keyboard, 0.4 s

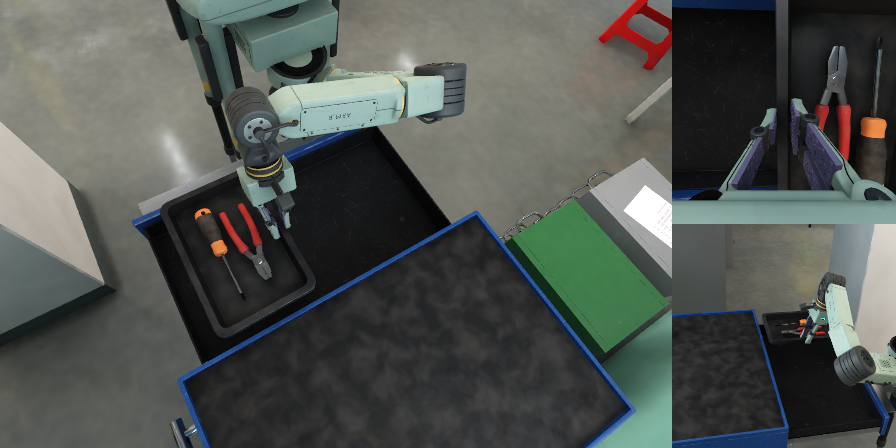R -72 701 319, 10 96 -25, -86 -4 -51, 16. Camera 1710, 5 91 41, 100 -6 0

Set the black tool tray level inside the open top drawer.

> a7 f65 w3 x16
